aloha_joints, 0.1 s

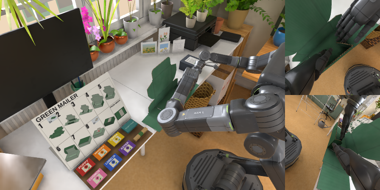R joints 32 37 -34 88 81 -74 -63, 449 -180 741, 1 7 -100, 10 99 7, 29, tips 56 104 74, 26 143 98, 4 152 104, -17 145 97, -40 123 85. L joints 60 20 -77 102 52 -95 76, 372 8 780, -49 0 -87, -87 0 49, 29, tips 56 -104 74, 27 -144 97, 4 -153 103, -18 -145 97, -40 -123 85. Torso joints 270. Base. Camera 52 760 1609, 48 -54 -69, -76 -65 -2
[1.047, 0.341, -1.351, 1.782, 0.904, -1.650, 1.333, 0.30, 0.056, -0.104, 0.074, 0.027, -0.144, 0.097, 0.004, -0.153, 0.103, -0.018, -0.145, 0.097, -0.040, -0.123, 0.085, 0.556, 0.644, -0.585, 1.530, 1.406, -1.291, -1.106, 0.30, 0.056, 0.104, 0.074, 0.026, 0.143, 0.098, 0.004, 0.152, 0.104, -0.017, 0.145, 0.097, -0.040, 0.123, 0.085, 0.270, 0.000, 0.000, 0.000]

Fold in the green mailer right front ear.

[1.038, 0.337, -1.344, 1.747, 0.949, -1.649, 1.308, 0.15, 0.055, -0.104, 0.074, 0.027, -0.143, 0.097, 0.005, -0.142, 0.113, -0.018, -0.145, 0.097, -0.040, -0.123, 0.085, 0.580, 0.627, -0.597, 1.500, 1.417, -1.314, -1.144, 0.30, 0.056, 0.104, 0.074, 0.027, 0.145, 0.094, 0.004, 0.155, 0.099, -0.018, 0.145, 0.097, -0.040, 0.123, 0.085, 0.269, 0.000, 0.000, 0.000]
